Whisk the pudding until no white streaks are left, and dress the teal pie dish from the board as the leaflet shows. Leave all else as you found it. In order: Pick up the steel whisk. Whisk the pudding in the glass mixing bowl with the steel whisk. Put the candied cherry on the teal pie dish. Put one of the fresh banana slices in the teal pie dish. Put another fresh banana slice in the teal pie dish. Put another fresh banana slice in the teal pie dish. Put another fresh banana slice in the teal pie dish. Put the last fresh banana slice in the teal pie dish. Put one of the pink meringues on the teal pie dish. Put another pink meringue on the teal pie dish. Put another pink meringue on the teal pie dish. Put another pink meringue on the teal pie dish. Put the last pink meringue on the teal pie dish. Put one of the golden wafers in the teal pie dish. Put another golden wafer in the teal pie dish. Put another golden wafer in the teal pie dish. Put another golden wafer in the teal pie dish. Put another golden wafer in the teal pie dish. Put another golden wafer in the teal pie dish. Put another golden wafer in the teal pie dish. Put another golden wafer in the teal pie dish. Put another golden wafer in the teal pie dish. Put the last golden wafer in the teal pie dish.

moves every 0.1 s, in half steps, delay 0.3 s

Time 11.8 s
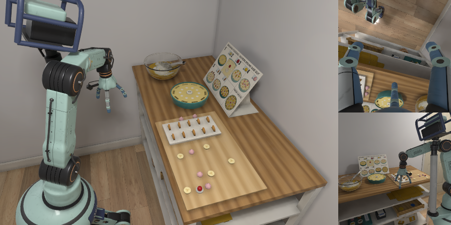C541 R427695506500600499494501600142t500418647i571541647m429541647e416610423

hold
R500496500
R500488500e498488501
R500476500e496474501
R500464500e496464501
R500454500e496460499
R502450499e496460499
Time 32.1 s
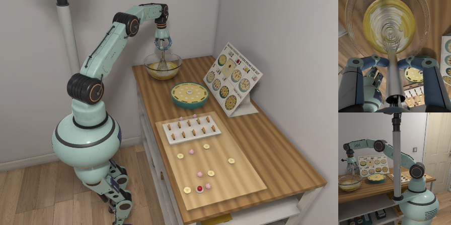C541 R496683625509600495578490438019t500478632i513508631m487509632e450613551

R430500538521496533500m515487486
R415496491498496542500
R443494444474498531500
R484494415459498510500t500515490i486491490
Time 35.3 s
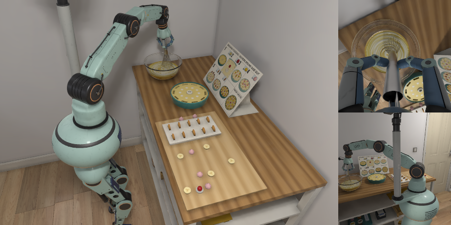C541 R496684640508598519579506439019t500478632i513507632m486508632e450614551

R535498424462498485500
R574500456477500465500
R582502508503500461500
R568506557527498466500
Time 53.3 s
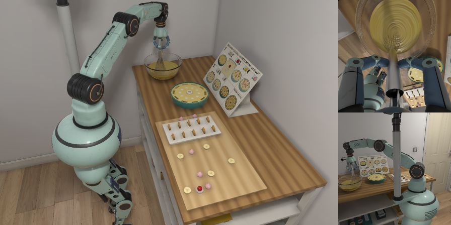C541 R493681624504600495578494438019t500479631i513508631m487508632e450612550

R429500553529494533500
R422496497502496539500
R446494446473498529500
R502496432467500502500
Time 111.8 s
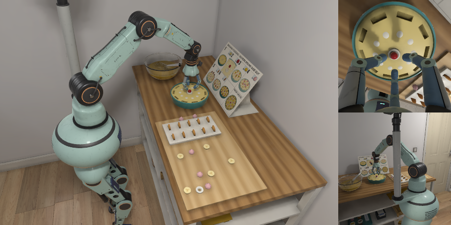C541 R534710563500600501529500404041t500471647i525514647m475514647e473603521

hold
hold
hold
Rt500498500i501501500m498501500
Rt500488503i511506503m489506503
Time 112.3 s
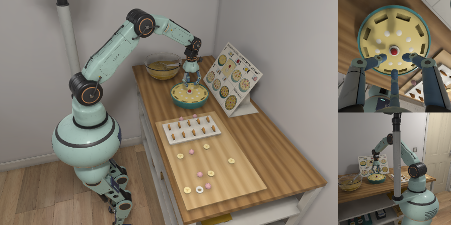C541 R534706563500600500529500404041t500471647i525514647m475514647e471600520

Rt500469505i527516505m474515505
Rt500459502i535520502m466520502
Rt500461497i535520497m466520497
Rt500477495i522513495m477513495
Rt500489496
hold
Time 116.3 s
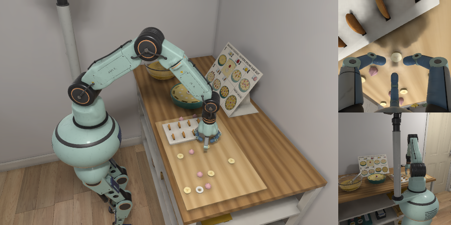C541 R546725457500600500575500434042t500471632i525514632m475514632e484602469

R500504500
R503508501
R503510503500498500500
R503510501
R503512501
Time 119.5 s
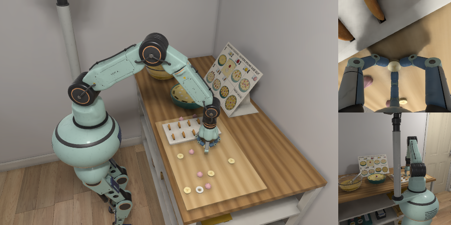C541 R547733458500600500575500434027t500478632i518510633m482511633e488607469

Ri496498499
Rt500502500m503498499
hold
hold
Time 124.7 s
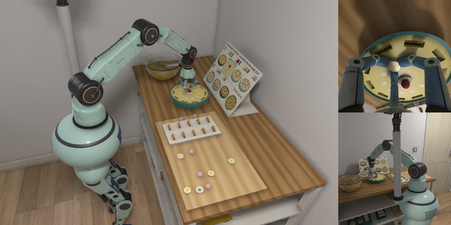C541 R531725578500600500569500428024t500479632i517509632m482509632e475615531

hold
Ri497500499m502499499
Rt500501500i499500500m501500500
Rt500499500i501500500m499501500
Rt500496500i503501500m497502500
Rt500494501i505502500m495502500
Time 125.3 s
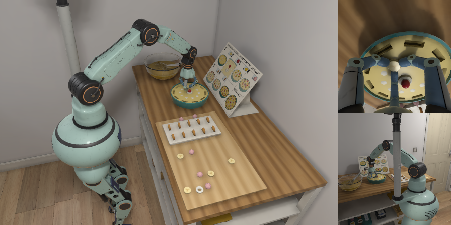C541 R531725578500600500569500428024t500479632i517509632m482509632e475615531

Rt500492500i509505500m493504500
Ri506505500
Rt500495500
R498500501t500495502i500501500m500501500
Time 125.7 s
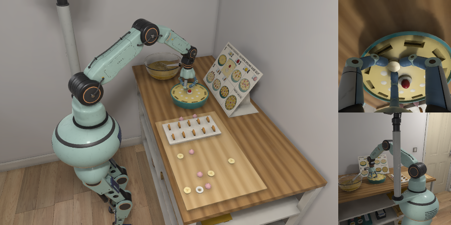C541 R531725578500600500569500428030t500475632i519510632m480511632e475615531

R498492501t500500501i497498499m504499499
R499482498t500504500i493496497m507496497
R500466492t500507498i492495496m508495496
R499450482500502500500t500505498i495497498m505497498
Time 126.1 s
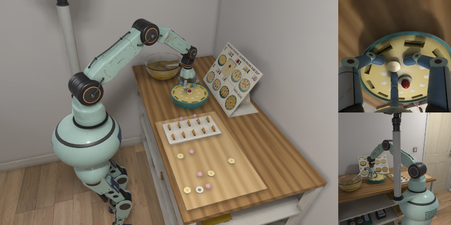C541 R531725578500600500569500428043t500469632i525514632m475514632e475614531

R495442458500504500500t500499500i506504503m494504503
R490444434500506500500
R487454410501508502500
R487470395501510502500
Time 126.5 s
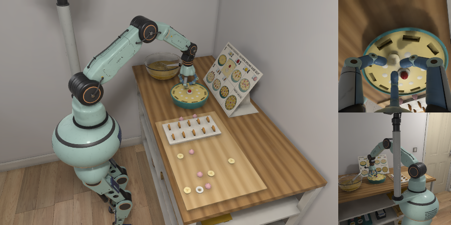C541 R530718576501600500568500427028t500474632i517510629m483510629e473609528

R484486388498510501500
R483494384498510501500
R485500383498510501500
R485504383498512501500
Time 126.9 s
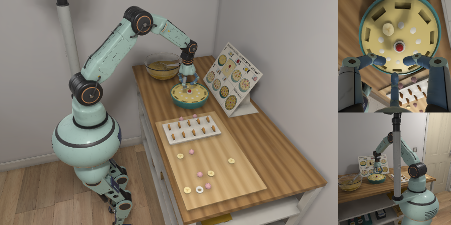C541 R528708557500600501564501423041t500471632i525514632m475514632e469595516

R483504384498512501500
R484504386498510501500
R485506383498510501500
R485506383498510501500
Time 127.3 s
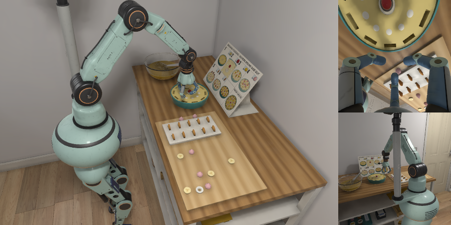C541 R525708532501600501558500418042t500471632i525515633m475515632e466587504

R483506384499510503500
R484506386498512501500
R485506383498512501500
R485508385498510501500
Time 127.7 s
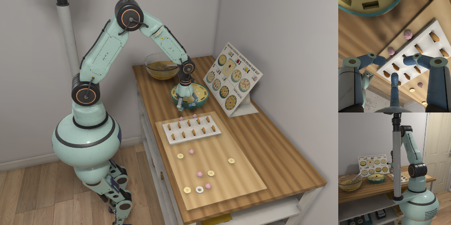C541 R522709506501600501551500414042t500471632i525515633m475515632e463582492

R485510383498510501500
R484514386498510501500
R484522388498510501500
R486530393498510501500
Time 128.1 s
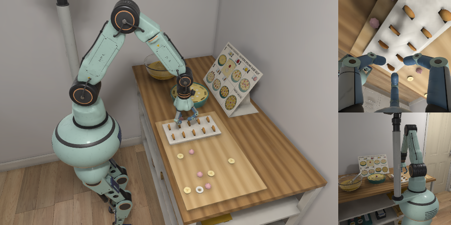C541 R518710480500600501544501410042t500471632i525515633m475515632e463581481

R489544403498510501500
R489554418497508499500
R493548444
R496534468498502501500
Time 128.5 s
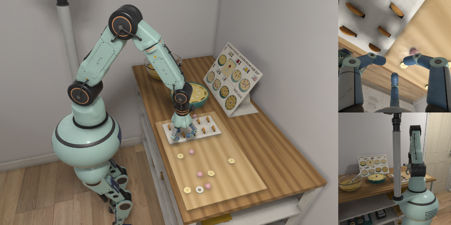C541 R515715456500600501537501407042t500471632i525515633m475515632e465583469

R498518486498502501500
hold
hold
R501500502
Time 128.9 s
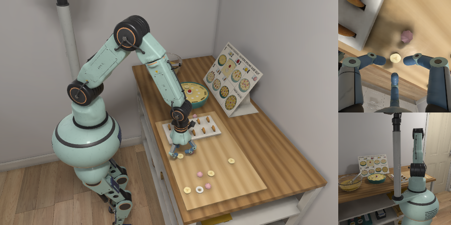C541 R514725443500600501533501406042t500471632i525515633m475515632e470589461

R501502502
R503510501
R504520501
R504528501
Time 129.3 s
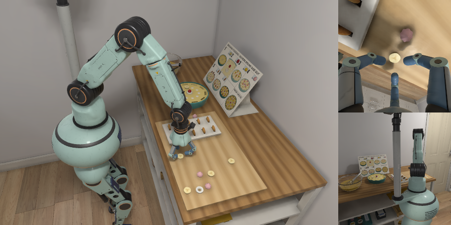C541 R513725442500600500532500405042t500471632i525515633m475515632e471589460

R504532501
R503526501
R500516500
hold
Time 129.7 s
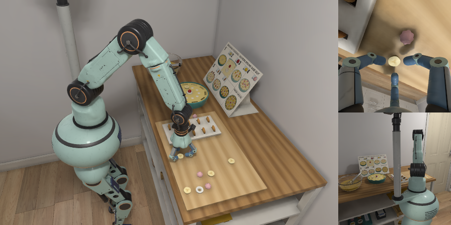C541 R514729442500600500532500405042t500471632i525515633m475515632e473592460

hold
hold
Rt500506501i496498501m503498501
hold
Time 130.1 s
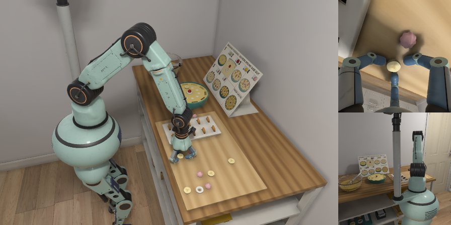C541 R515733442500600500532500405042t500471632i525515632m475515632e475594459

Rt500505500i496498500m504498500
Rt500503500i496497500m504497500
Ri496497500m504497500
R500502500t500502500i496498500m504498500
Rt500503500i499499500m501499500
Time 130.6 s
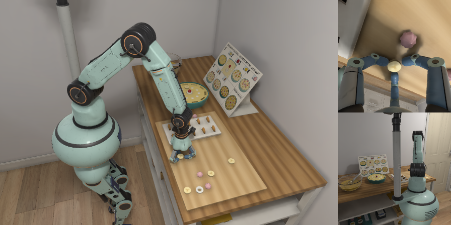C541 R514733442500600500532500405033t500477632i521513632m479513632e475594459

Rt500500499i498499499m502499499
Rt500500499i497498498m503498498
R500498500
R500490500t500502500i496498499m504498499
R502474506t500502499
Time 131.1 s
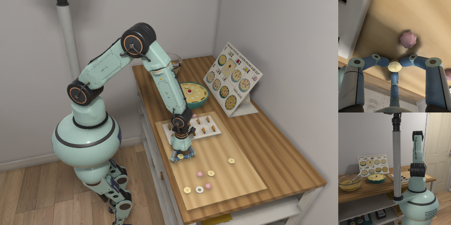C541 R514733442500600500532500405027t500478632i519511632m481511632e475594459

R502456514
R508444533
R514440560500498500500
R522446585500494500500
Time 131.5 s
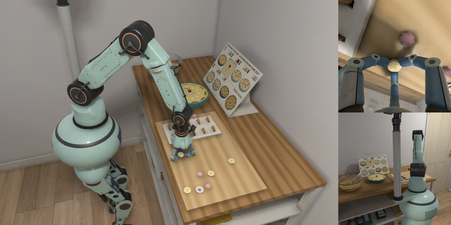C541 R515729443500600500532500405026t500478632i518510632m482510632e474592460

R527460602501494502500
R530474610501494502500
R531484614502494499500
R530490616502496499500
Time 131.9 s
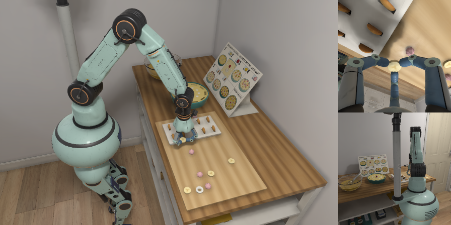C541 R518717458500600500535499406026t500478632i518510632m482510632e468585469

R530494616502494499500
R530496616502494499500
R532496616502494499500
R532496618503494501500
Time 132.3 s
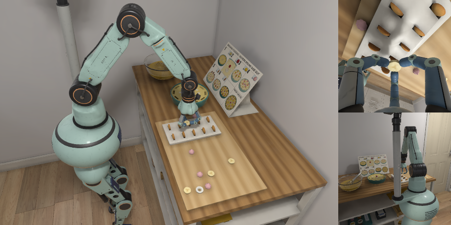C541 R525713483500600499539499408025t500478632i518510632m482510632e467584481

R530496616502494499500
R530496616502494499500
R530496618502494499500
R531498614502494499500
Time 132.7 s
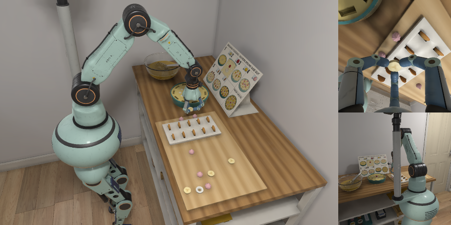C541 R531712509500600499543500410025t500478632i518510632m482510632e470588493

R532498616502494499500
R532500616502494499500t500501500i497498498m502498498
R530504616502494499500
R528512611502494499500
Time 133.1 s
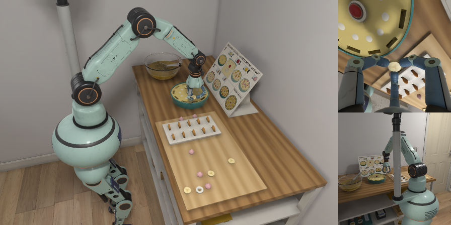C541 R537711535500600499547500412025t500478632i518510632m483510632e474595505

R528522604502494499500
R522526585
R516524558502498499500m502499499
R509516531
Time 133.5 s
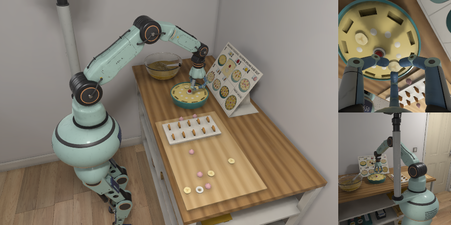C541 R543713560500600500551500414025t500478632i517509632m482509631e478607518

R503506510
R501500502
hold
hold
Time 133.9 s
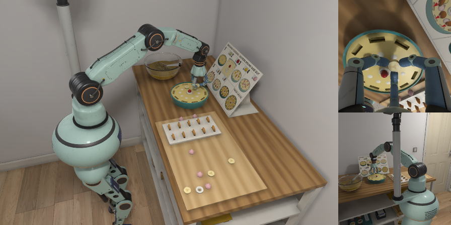C541 R546717571499600500552500415025t500478632i517509632m482509631e481619526

R502510499t500502499
R501520497499500498500
R501528497
R501532497
R502526499
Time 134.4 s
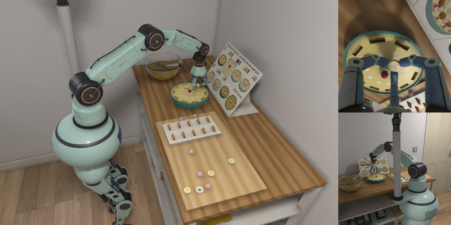C541 R546718571500600500552500415025t500478632i517509632m482509631e481619526

R502514499
R500504500
hold
hold
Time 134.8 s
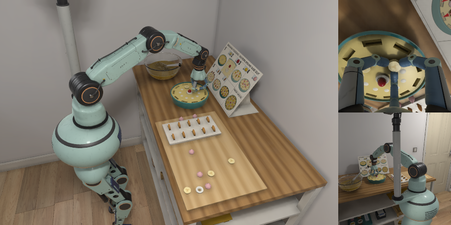C541 R547724571500600500552500415025t500478632i517509632m482509631e482622527

Ri498499499m501499500
Rt500501500i499500500
Rt500499500i501501500m499501500
Rt500496500i503502500m497502500
